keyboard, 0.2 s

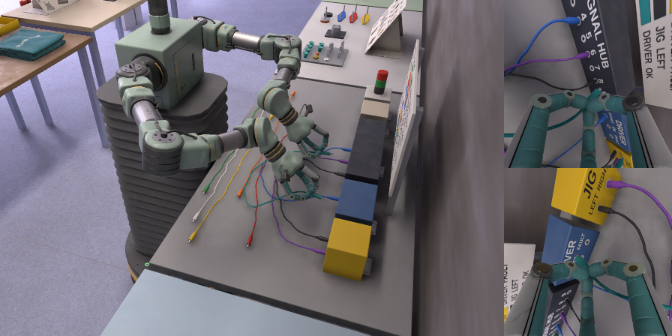R 177 790 876, 66 70 -27, -59 71 39, 2, tips 0 -7 130, 9 4 133, -9 4 133. L 228 786 1071, 68 72 -13, 73 -68 -1, 2, tips 0 6 130, 10 -4 132, -10 -4 133. Base. Camera 896, 0 62 78, 100 -1 0

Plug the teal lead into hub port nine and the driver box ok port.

R> d12 f27 w12 q6 l1 x2 L> d8 f28 s24 k1 e6 l1 x2
